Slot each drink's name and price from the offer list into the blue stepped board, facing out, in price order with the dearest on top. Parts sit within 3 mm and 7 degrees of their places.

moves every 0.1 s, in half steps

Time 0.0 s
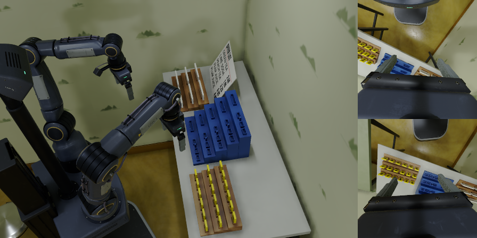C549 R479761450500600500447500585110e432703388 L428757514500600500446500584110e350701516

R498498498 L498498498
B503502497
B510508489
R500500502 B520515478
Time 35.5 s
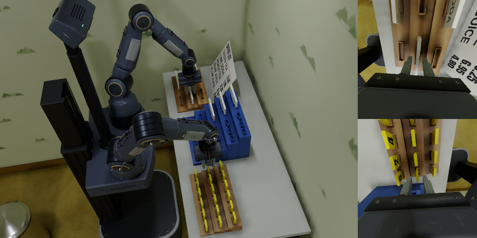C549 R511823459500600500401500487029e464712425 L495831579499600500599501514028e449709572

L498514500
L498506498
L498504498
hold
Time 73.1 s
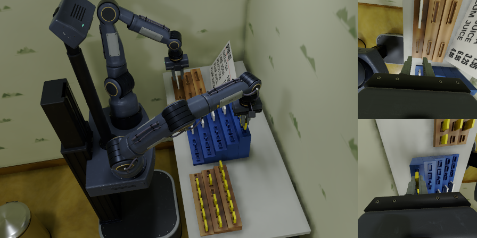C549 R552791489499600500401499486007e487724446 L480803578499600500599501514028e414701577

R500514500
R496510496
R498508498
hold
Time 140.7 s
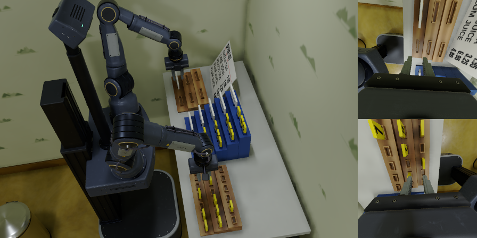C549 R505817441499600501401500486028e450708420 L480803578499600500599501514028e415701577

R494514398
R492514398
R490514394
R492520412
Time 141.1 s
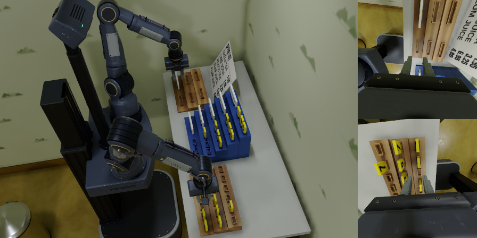C549 R504821418500600501401500486028e447708417 L480803578499600500599501514028e415701577

R493534442
R497536470
R497526488
R498512498
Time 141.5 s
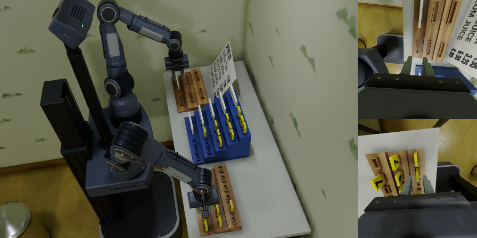C549 R504828410499600501401500486028e451711414 L480803578499600500599501514028e415701577

hold
hold
hold
R498516500
R498532500
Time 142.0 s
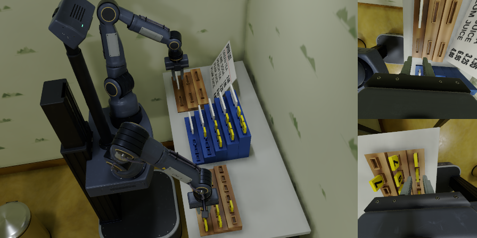C549 R504829410500600500401500486028e452712413 L480803578499600500599501514028e415701577

R498536500
R498528500
R496520500
R496512500
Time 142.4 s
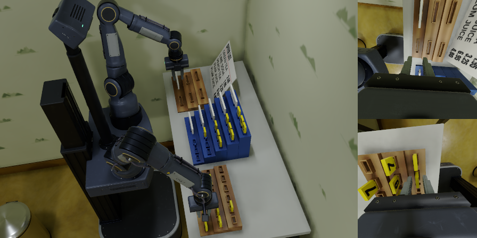C549 R503836410499600500401500486028e457715411 L480803578499600500599501514028e415701577

R498506500
hold
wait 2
R498500500500500500472
hold
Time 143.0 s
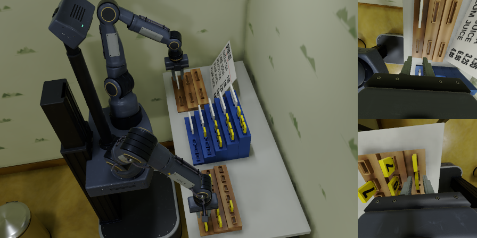C549 R503837410500600500401500486028e457715411 L480803578499600500599501514028e415701577

hold
hold
hold
R498498500
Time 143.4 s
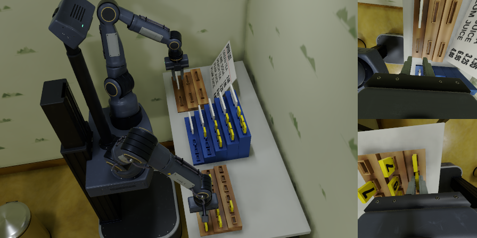C549 R503837410500600500401500486008e457715411 L480803578499600500599501514028e415701577

hold
hold
R498488500
R498470500
R499452508
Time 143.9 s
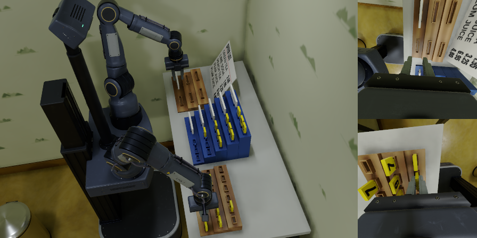C549 R503835410499600500401499486007e456714412 L480803578499600500599501514028e415701577

R500436520
R503434542
R504446570
R509464592
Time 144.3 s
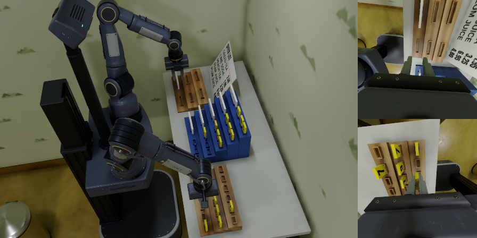C549 R504823416500600500401500486007e448709417 L480803578499600500599501514028e415701577

R509478598
R510484600
R508486600
R506486602
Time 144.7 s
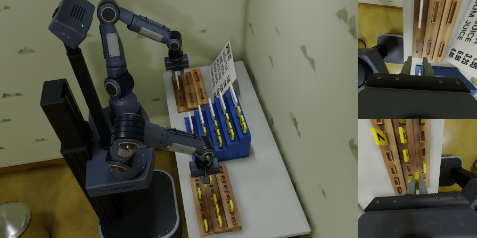C549 R506818437500600500401500486007e451708420 L480803578499600500599501514028e415701577

R506488604
R508488602
R508488604
R510488602
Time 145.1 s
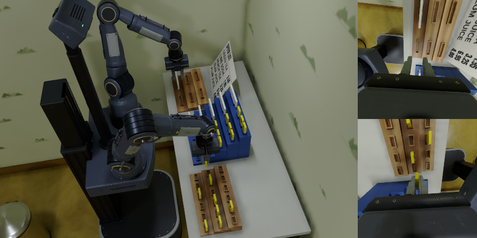C549 R508816460499600500401499486007e459709426 L480803578499600500599501514028e415701577

R508490604e550512532
R510492602
R510492604
R506502586
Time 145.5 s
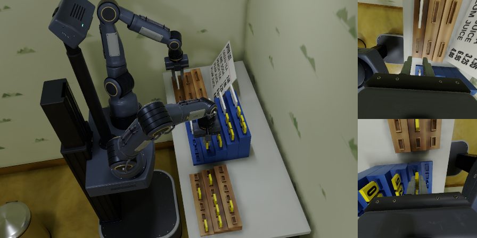C549 R511814482499600500401499486007e470712435 L480803578499600500599501514028e415701577

R503520562
R502530534
R499524512
R498514500
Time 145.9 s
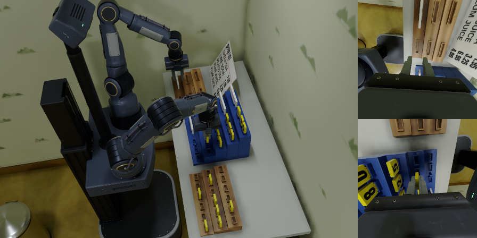C549 R512819494499600500401499486007e476715441 L480803578499600500599501514028e415701577

R498510498
R498508498
hold
hold
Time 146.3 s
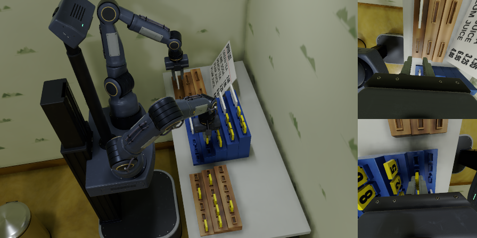C549 R511821494499600500401499486007e477715442 L480803578499600500599501514028e415701577

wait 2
R500500498
R500502496
R500506496
R498510498
R498512500
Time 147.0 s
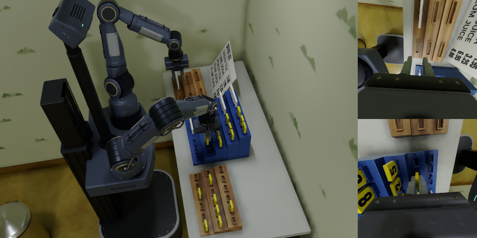C549 R512822494499600500401499486007e477716442 L480803578499600500599501514028e415701577

R498514500
R498514498
R498512498
R498508498
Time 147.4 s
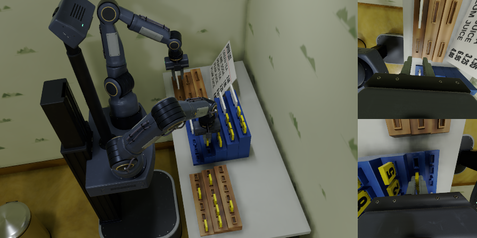C549 R512825494499600500401499486007e479717443 L480803578499600500599501514028e415701577

hold
hold
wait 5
R498500498500500498521
hold
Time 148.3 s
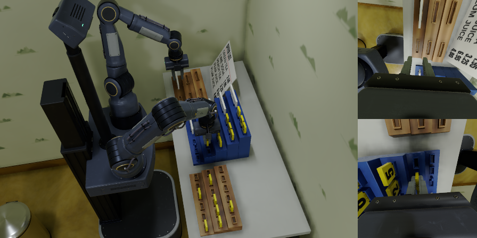C549 R512826494500600501401500486007e479717443 L480803578499600500599501514028e415701577

hold
hold
hold
hold
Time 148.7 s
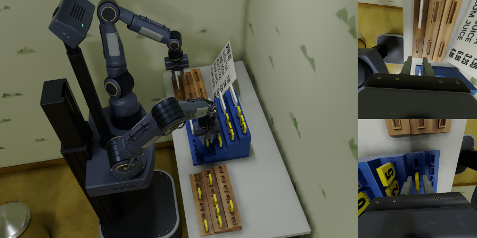C549 R511826493500600500401500486028e479717443 L480803578499600500599501514028e415701577

hold
hold
R500482498
R500454498
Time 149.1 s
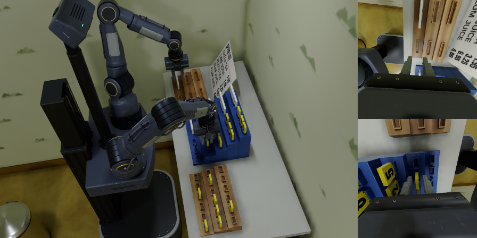C549 R511826493500600500401500486028e478716442 L480803578499600500599501514028e415701577

R496430484
R495422460
R494440430
R491474406
